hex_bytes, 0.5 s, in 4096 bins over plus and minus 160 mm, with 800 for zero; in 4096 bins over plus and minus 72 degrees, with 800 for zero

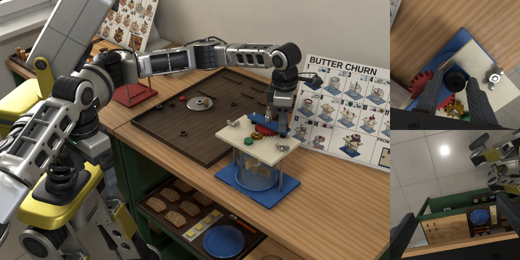R -259 638 747, 0 100 0, -71 0 70, 110. L 192 759 1072, 0 100 0, -24 0 -97, 33. Base. Camera 970, -4 58 81, 100 7 0

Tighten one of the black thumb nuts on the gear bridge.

8008008008008008000007FD7FC8048027FE59EB40800800800
